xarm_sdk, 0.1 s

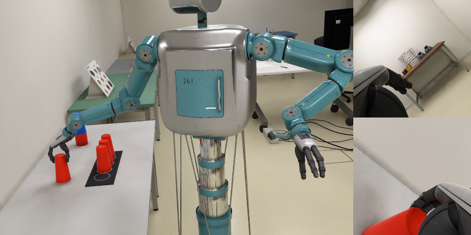R 141 -739 113, 0 0 -100, 26 -97 1, 52, tips 15 12 124, 22 79 125, 4 79 125. L 401 435 293, 45 21 -87, -78 -37 -50, 96, tips 15 12 123, 21 -106 124, 4 -106 125. Base. Camera 1471 456 826, -88 -37 -30, -36 93 -7
right.set_servo_cartesian([140.8, -738.8, 113.3, 179.7, -0.2, 15.1])
right.set_gripper_position(459)
right.move_thumb(15.0, 12.3, 124.5)
right.move_index(21.5, 79.5, 125.2)
right.move_middle(4.2, 78.8, 125.3)
left.set_servo_cartesian([400.7, 434.6, 292.7, -149.9, 0.0, -65.0])
left.set_gripper_position(850)
left.move_thumb(15.2, 12.0, 123.1)
left.move_index(21.2, -105.6, 124.2)
left.move_middle(4.1, -106.2, 125.3)
base.move(0.0, 0.0, 0.0)

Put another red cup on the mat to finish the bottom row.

right.set_servo_cartesian([138.5, -733.0, 139.1, 179.7, -0.2, 14.8])
right.set_gripper_position(328)
right.move_thumb(15.2, 17.6, 124.2)
right.move_index(21.4, 76.2, 124.9)
right.move_middle(4.2, 77.7, 125.1)
left.set_servo_cartesian([400.6, 434.7, 292.7, -149.9, 0.0, -65.0])
base.move(-0.1, 0.0, 0.0)
